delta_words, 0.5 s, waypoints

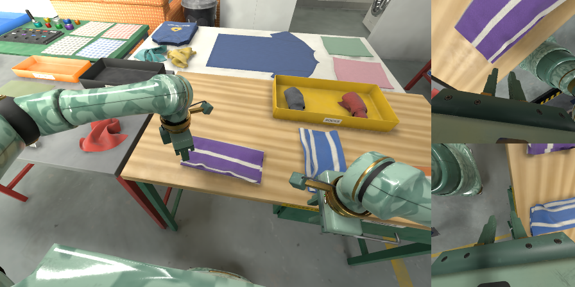R 233 443 144, 3 99 14, 16 -15 98, 30. L -93 443 313, 0 100 1, 35 1 -94, 22. Base. Head 10 52. Camera 1406, 0 79 62, 100 0 0

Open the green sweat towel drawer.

R left 1 down 1 away 3 tipaway 0 L down 1 away 3 tipaway 0 B480495500
